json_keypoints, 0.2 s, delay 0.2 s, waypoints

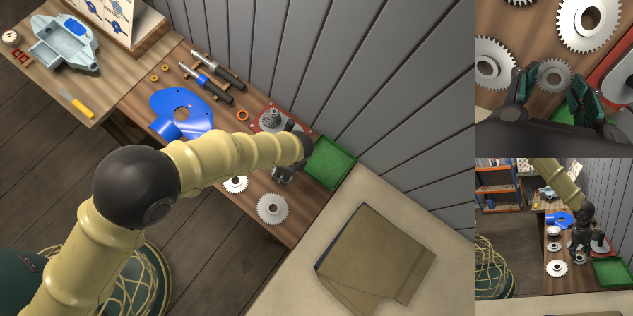R 847 -337 46, 0 0 -100, 97 25 0, 62. Camera 539 -383 1030, 24 19 -95, 63 -78 0
{"arm": {"points": [847.8, -337.7, 166.2, 807.7, -347.8, 46.3, 887.0, -327.2, 46.1]}}

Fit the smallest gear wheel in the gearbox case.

{"arm": {"points": [846.4, -337.6, 165.9, 807.5, -347.9, 45.7, 886.8, -327.1, 46.2]}}
